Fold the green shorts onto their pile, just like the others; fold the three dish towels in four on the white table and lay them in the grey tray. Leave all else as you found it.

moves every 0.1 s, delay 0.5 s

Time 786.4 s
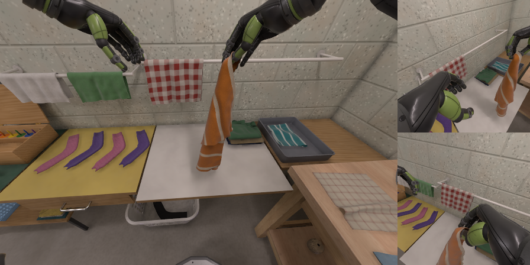C540 R520521345452588503482486597000t515545621i522556625m504555624r488552622l473554609e605516281 L458521345543590495467510406049t515485625i521421625m504421626r487421621l473418610e391534287 E500540

hold
hold
hold
hold
hold
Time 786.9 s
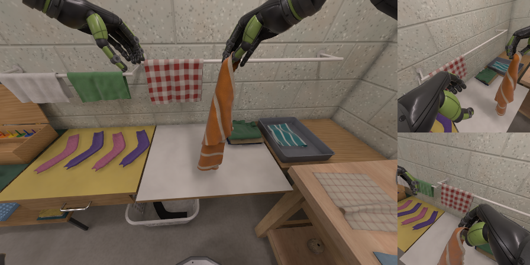C540 R520521345452588503482486597000t515545621i522556625m504555624r488552622l473554609e605516281 L458521345543590495467510406049t515485625i521421625m504421626r487421621l473418610e391534287 E500540

hold
hold
hold
hold
hold
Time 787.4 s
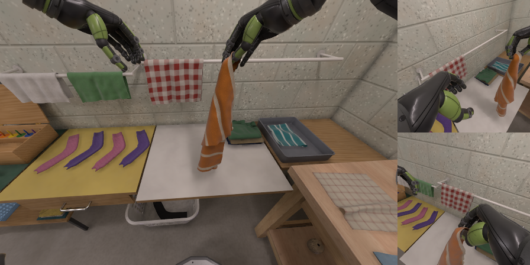C540 R520521345452588503482486597000t515545621i522556625m504555624r488552622l473554609e605516281 L458521345543590495467510406049t515485625i521421625m504421626r487421621l473418610e391534287 E500540

hold
hold
hold
hold
hold
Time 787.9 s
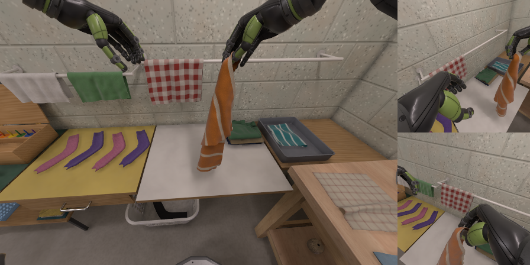C540 R520521345452588503482486597000t515545621i522556625m504555624r488552622l473554609e605516281 L458521345543590495467510406049t515485625i521421625m504421626r487421621l473418610e391534287 E500540

hold
hold
hold
hold
hold
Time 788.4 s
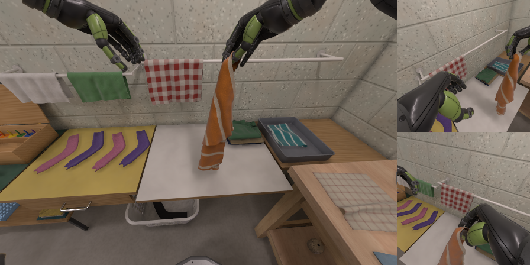C540 R520521345452588503482486597000t515545621i522556625m504555624r488552622l473554609e605516281 L458521345543590495467510406049t515485625i521421625m504421626r487421621l473418610e391534287 E500540

hold
hold
hold
hold
hold
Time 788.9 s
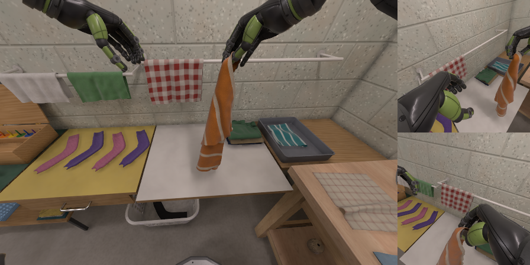C540 R520521345452588503482486597000t515545621i522556625m504555624r488552622l473554609e605516281 L458521345543590495467510406049t515485625i521421625m504421626r487421621l473418610e391534287 E500540

hold
hold
hold
hold
hold
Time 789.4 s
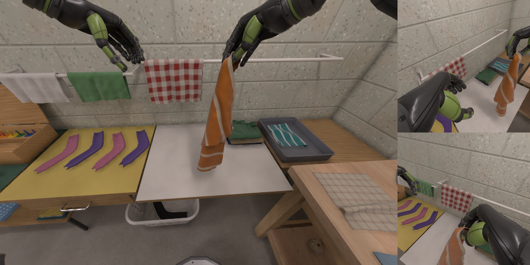C540 R520521345452588503482486597000t515545621i522556625m504555624r488552622l473554609e605516281 L458521345543590495467510406049t515485625i521421625m504421626r487421621l473418610e391534287 E500540

hold
hold
hold
hold
hold
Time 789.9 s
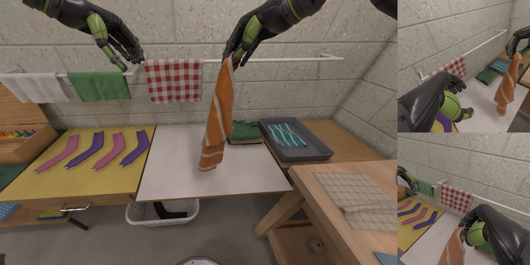C540 R520521345452588503482486597000t515545621i522556625m504555624r488552622l473554609e605516281 L458521345543590495467510406049t515485625i521421625m504421626r487421621l473418610e391534287 E500540

hold
hold
hold
hold
hold
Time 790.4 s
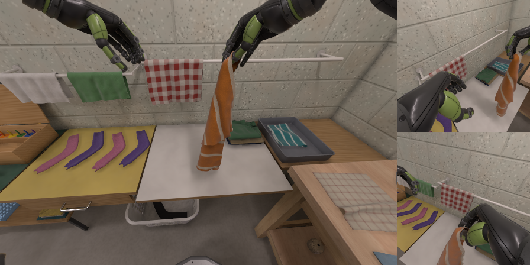C540 R520521345452588503482486597000t515545621i522556625m504555624r488552622l473554609e605516281 L458521345543590495467510406049t515485625i521421625m504421626r487421621l473418610e391534287 E500540

hold
hold
hold
hold
hold
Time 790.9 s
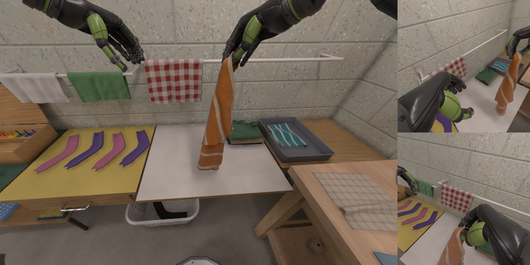C540 R520521345452588503482486597000t515545621i522556625m504555624r488552622l473554609e605516281 L458521345543590495467510406049t515485625i521421625m504421626r487421621l473418610e391534287 E500540

hold
R500498500500503500500 L502502498500498498500
R500498501500505499500 L503505498500496496500
R500499502499506499500 L503507499501495495500
R499499502499507499500 L503508499501495495500
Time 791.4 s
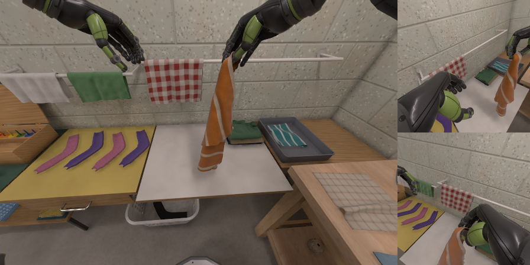C540 R520521345452588503482486597000t515545621i522556625m504555624r488552622l473554609e605516281 L458521345543590495467510406049t515485625i521421625m504421626r487421621l473418610e391534287 E500540

R499499502499508498500 L504508499500495494500
R499499502499509498500 L505509498500494494500
R500499503499509498500 L505509498501494494500
R499499503499509498500 L505510498501494493500
R499498504499510498500 L505510498501494493500
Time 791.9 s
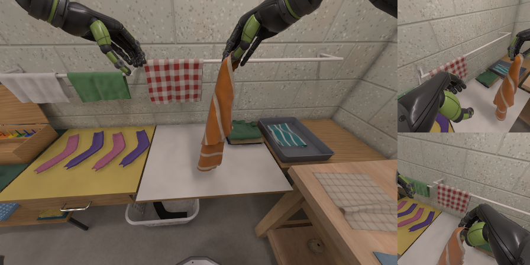C540 R520521346453588506489488599000t515545621i522556625m504555624r488552622l473554609e604515281 L459523345548587498473512404049t515485625i521421625m504421626r487421621l473418610e389537286 E500540

R499498504499510498500 L506511498500493493500
R500499504499510498500e489489499 L506512498500493493500
R500499503499510498500 L506512498501493492500m500501500r500501500l500501500
R500499504499511498500 L506512498501493492500
R499498504499511498500 L506512498501492492500e493505490
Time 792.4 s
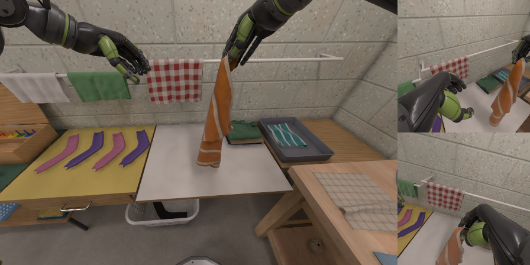C540 R520521348457590511503489599000t515545621i522556625m504555624r488552622l473554609e600511281 L462528345557582503484515402049t515485625i521421625m504421626r487420621l473418610e385542282 E500540

R499499504499511498500 L507513499500492492500e494506492
R499499504499511498500 L507512498501492492500t500499500i500501500
R500498505499512497500 L507513498501492492500
R500499505499512497500 L507514498500492492500
R499499504499511498500 L507513498500492492500
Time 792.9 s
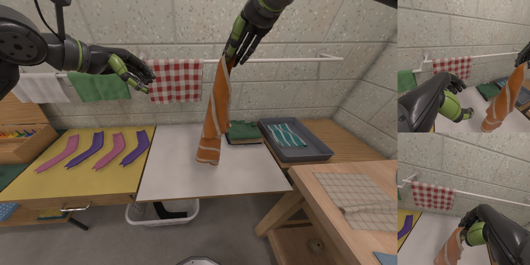C540 R520521352464592517524492597000t515545621i522556625m504555624r488552622l473554609e594505281 L465535345568572513501517402049t515485625i521421625m504422626r487421621l473419610e381547278 E500540

R499499504499511498500 L507512498501492492500
R500499504499511498500 L507513498501492492500
R500499505499511498500 L508513498501492492500
R500498505499511498500e478493502 L508513498501492492500
R499498504499511498500 L508513498500492492500m500501500r500501500
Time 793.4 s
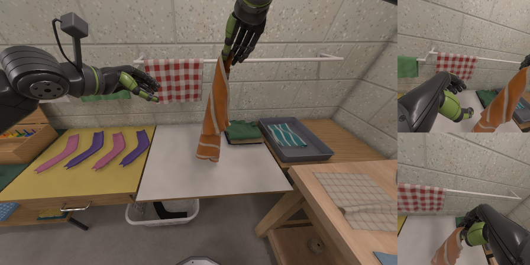C540 R519520355472594521543492590000t515545621i522556625m504555624r488552622l473554609e585500283 L469542345575561524518516403048t515485625i521422625m504422626r487421621l473419610e378551274 E500540

R499499504499511498500 L507512498500493493500
R500500504499511498500 L507511498501493493500
R500499504499510498500 L508512498501493493500t500499500
R500498504499510498500 L508512498500493493500i500501500l500501500
R500499504499510498500 L507511498500493493500
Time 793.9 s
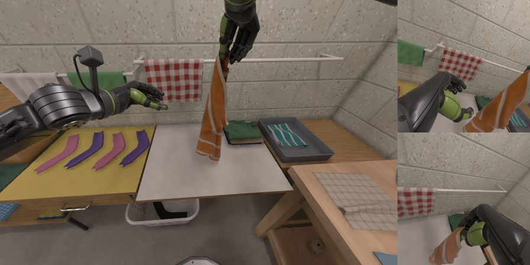C540 R519520358480595524560492579000t515545621i522556625m504555624r488552622l473554609e575497284 L472549345579549537535514407048t515485625i521422625m504422626r487421621l473419610e378556275 E500540

R500499504499510498500 L507510498501493493500
R500499504499509498500 L507510498501494493500e508511508
R500499503499508498500 L507510498501494494500
R501499503500508498500 L507509498500494495500
R501499503500507499500 L506508498500495495500
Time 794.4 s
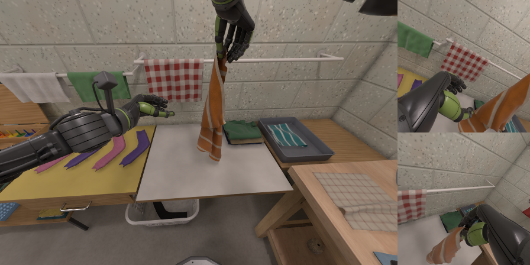C540 R518520361489596525574492566000t515545621i522556625m504555624r488552622l473554609e564496286 L476556345579538547548508413047t515484625i521422625m504423625r487422621l473420610e381563278 E500540

R501499502500507499500 L506507498501496495500
R500499501500506499500 L505507498501496495500
R500499500500504499500 L503504499500497497500
hold
L502498499
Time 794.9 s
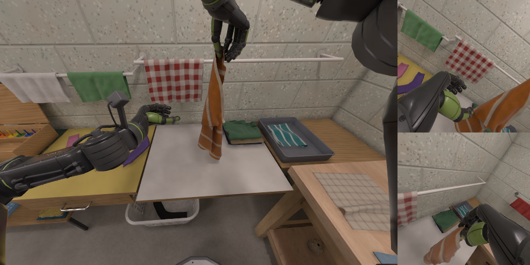C540 R518520364496597524584490554000t515545621i522556625m504555624r488552622l473554609e554498288 L479561345577528557559503419046t515484625i521423625m504423625r487422621l473420610e385569283 E500540

hold
hold
hold
hold
R502499499 L502499499
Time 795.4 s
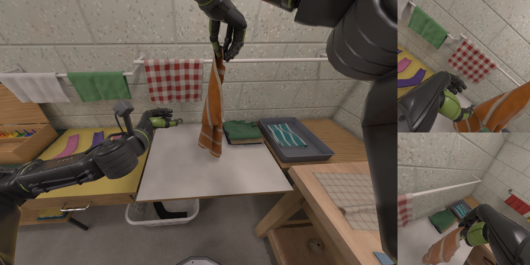C540 R518521365499597524587489547000t515545621i522556625m504555624r488552622l473554609e548499289 L480564345576524561563500422046t515484625i521423625m504423625r487422621l473420610e389574285 E500540

hold
hold
hold
L501498499
hold
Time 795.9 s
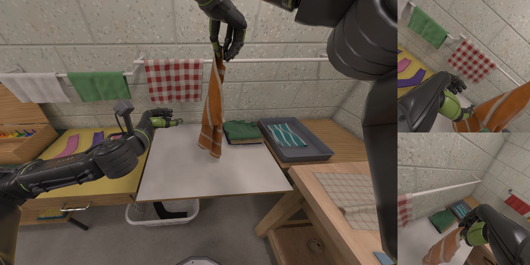C540 R518520365499597524587489548000t515545621i522556625m504555624r488552622l473554609e548499289 L480564345576524561563500422046t515484625i521423625m504423625r487422621l473420610e389574285 E500540

hold
hold
hold
hold
hold
hold
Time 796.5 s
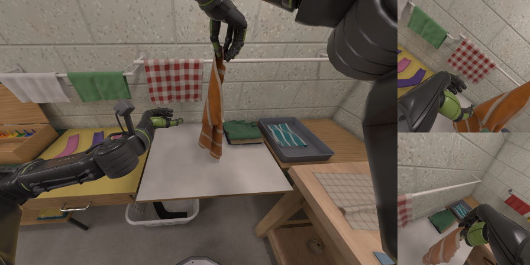C540 R518521365499597524587489548000t515545621i522556625m504555624r488552622l473554609e548499289 L480563345576524561562500422046t515484625i521423625m504423625r487422621l473420610e389574285 E500540

hold
hold
hold
hold
hold
hold
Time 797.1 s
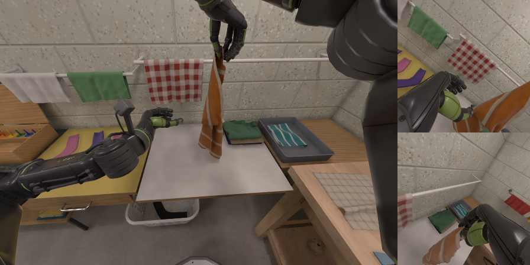C540 R518521365499597524587489548000t515545621i522556625m504555624r488552622l473554609e548499289 L480563345576524561563500422046t515484625i521423625m504423625r487422621l473420610e389574285 E500540

hold
hold
hold
R501499497499496500500 L500499499500501500500
R501499496499492500500 L500499499500502500500
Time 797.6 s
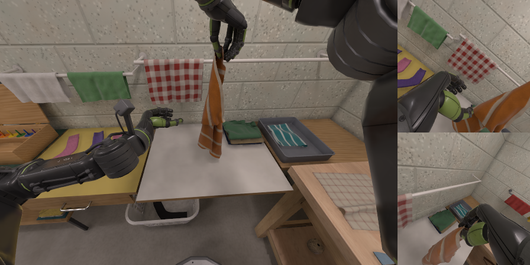C540 R518521365499597524587489548000t515545621i522556625m504555624r488552622l473554609e548499289 L480563345576524561562500422046t515484625i521423625m504423625r487422621l473420610e389574285 E500540

R501499495500491499500 L499499499500503500500
R501499494500490499500 L499499499500503500500
R500499494500489499500 L499499499500503500500
R500498495499489500500 L499499500500503500500
R500499495499489500500 L499499500501503500500
R500499494500488499500 L498500500501503500500t500499500m500501500r500501500
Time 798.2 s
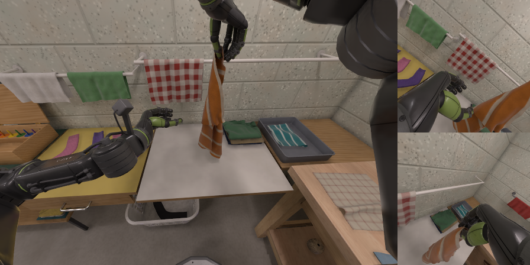C540 R518521364498597523584489553000t515545621i522556625m504555624r488552622l473554609e551499289 L480563345577524560561500421046t515484625i521423625m504423625r487422621l473420610e388574284 E500540

R500499494500487499500 L498499499500504500500
R500498494500487499500 L499499499500504500500
R500499494500487499500 L499499500500504500500
R500499494500487499500 L498499500500504500500
R500499494500486499500 L497499500500504500500
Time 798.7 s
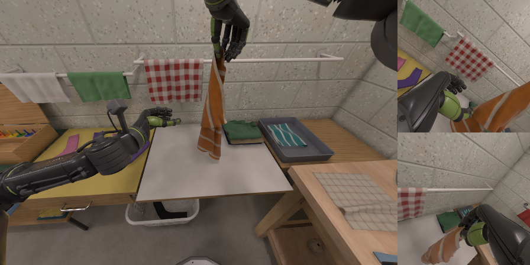C540 R517521362495598522572489568000t515545621i522556625m504555624r488552622l473554609e559497288 L479563346580524555557500418046t515484625i521423625m504423625r487422621l473420610e385573281 E500540

R499499494500486499500 L498499499500504500500
R499499494500485500500e514502498 L498499500500504500500
R499499493500485499500 L498499500500504500500i500501500l500501500
R500498493500485499500 L498499500500504500500
R499499493500485499500 L499499500500505500500
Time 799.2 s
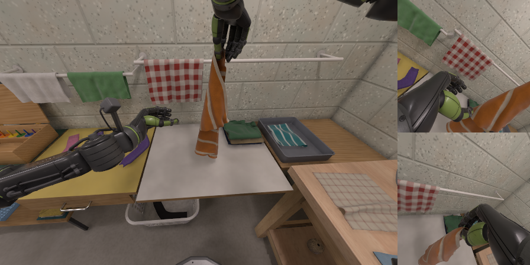C540 R516520359492598520551487585000t515545621i522556625m504555624r488552622l473554609e567498287 L477564346584523549550500413045t515483625i521423625m504424625r487423622l473420610e381572277 E500540

R500499494500484499500 L499500500500505500500
R500499494501484499500 L498500500500504500500
R499499493501484500500 L498500500500504500500
R499499493501484499500 L497499500501505500500
R500499493501484499500 L497499500500505500500
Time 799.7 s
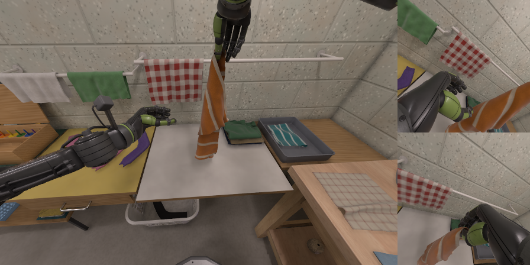C540 R514520357489598517526486596000t515545621i522556625m504555624r488552622l473554609e576499286 L476563346588523542543499410045t515483625i521424625m504424625r487423622l473421610e378570273 E500540

R499499493500484499500e511507501 L498499499500505500500
R499499493500483499500e510507501 L498499500500504500500
R499498493501483500500 L497499500500504500500
R499499493501483500500 L498499500500505500500
R499499493501485500500 L498499500501505500500
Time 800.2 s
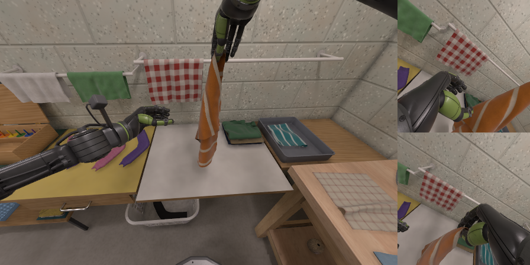C540 R513520354487598515496484599000t514545621i522556625m504555624r488552622l473554609e583503286 L474564347591523534535500406045t515483625i521424625m504424625r487423622l473421610e376568269 E500540

R500499495501491500500
hold
R501498498500499500500
hold
R501499499
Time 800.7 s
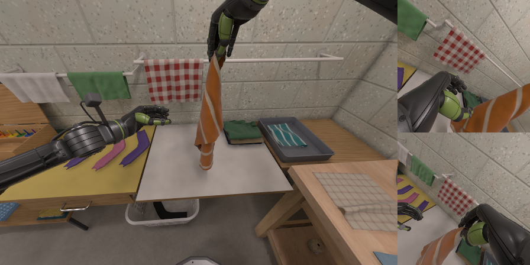C540 R512520350484598512466483592000t514545621i522556625m504555624r488552622l473554609e589507287 L473564347594522526527499404045t515483625i521424625m504424625r487423622l473421610e374566266 E500540

hold
hold
hold
R501500499
hold
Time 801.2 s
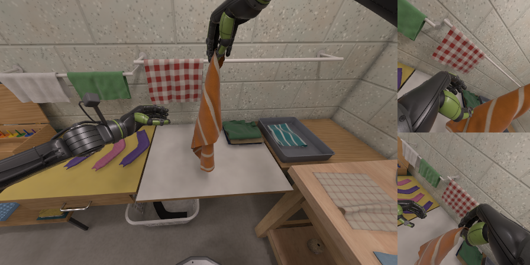C540 R512520350483598511460483590000t514545621i522556625m504555624r488552622l473554609e590509288 L472564347594522525525500403045t515483625i521424625m504424625r487423622l473421610e374565265 E500540

hold
hold
R500498496501493499500 L500499499500502500500
R499498494501486499500 L498499500500504500500
R499499493501483500500 L497499500500505500500
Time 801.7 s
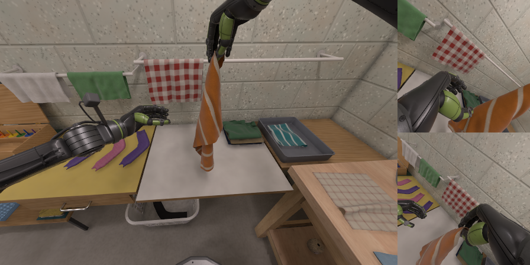C540 R512520350483598511460483590000t514545621i522556625m504555624r488552622l473554609e590509288 L472564347594522525525500403045t515483625i521424625m504424625r487423622l473421610e374565265 E500540

R500499493501484500500 L498500500500505500500
R499499493502484500500e503508504 L498500500500505500500
R499499493502483500500e502507504 L498499499500505500500t500499500r500501500e499486499
R499499493501483500500 L498499499500505500500
R499498493501484500500 L498499499500505500500
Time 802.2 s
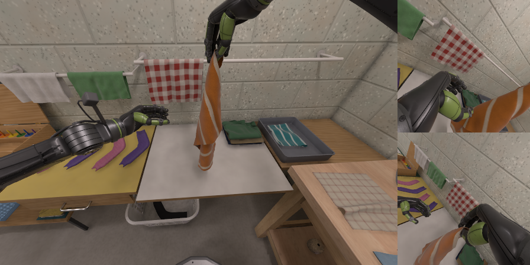C540 R511520349483598510449482584000t514545621i522556625m504555624r488552622l473554609e591511289 L472564347595522521522500402045t515483625i521424625m504424625r487423622l473421610e374564265 E500540

R499499493501484500500 L498500500500505500500
R499499493501484500500 L498499500500504500500
R498500493501484500500 L498499501500504501500
R498499493501485500500 L498499500500505501500
R499499494501485500500 L499500499500505500500
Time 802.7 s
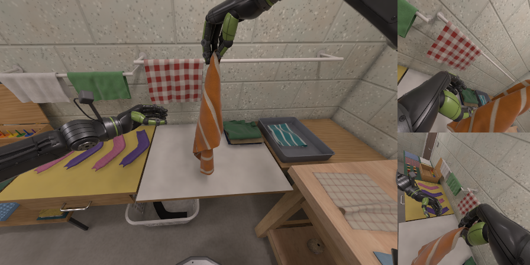C540 R510520346481598507426481564000t514545621i522556625m504555624r488552622l473554609e592516291 L470564347597522512512500401044t515483625i521424625m504424625r487424622l473421610e373558264 E500540

R499499494501485501500 L499499498500505499500
R499499493501485501500 L499499499500504500500
R500499493501486500500 L499499499500504500500i500501500m500501500l500501500
R500499494501486500500e492501504 L499498500501504500500
R499499494501486501500e491501505 L499499500501504500500
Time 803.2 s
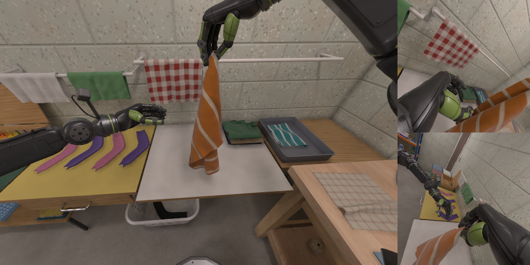C540 R509520342479598503410480539000t514545621i522555625m504556624r488552622l473554609e590520295 L468564348597522504505500400044t515482625i521424625m504424625r487424622l473421610e373556264 E500540

R499499494501487501500 L499499500500504500500
R499499494501487501500 L499499499500504500500
R499499494501488500500 L498498499500504500500
R500499495501488500500 L499499499500504500500
R500499495501488501500 L499499500500503500500
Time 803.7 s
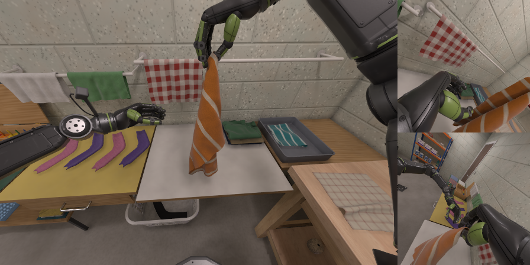C540 R508520340478598500403478513000t514545621i522555625m504556624r488552622l473554609e587523299 L467565348598522497497500400043t515482625i521424625m504424625r487424622l473422610e373561264 E500540

R500499495501489501500 L500499500500503500500
R500499494501490500500 L500499499500503500500
R500499495500490500500 L499499499501503500500
R499499495500490501500 L499499499501503500500
R500499496500491501500 L499499500500502500500
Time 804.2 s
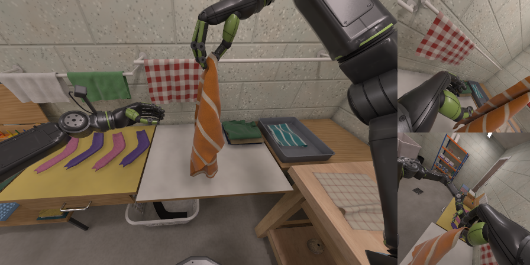C540 R507520337478597496403477490000t514545621i522555625m504556624r488552622l473554609e581524302 L466565348597521490490500401043t515482625i521425625m504425625r487424622l473422610e374564266 E500540

R501499497
L502499499500501500500
L502498498
R502499498501500500500 L501498498500500500500
L501499499
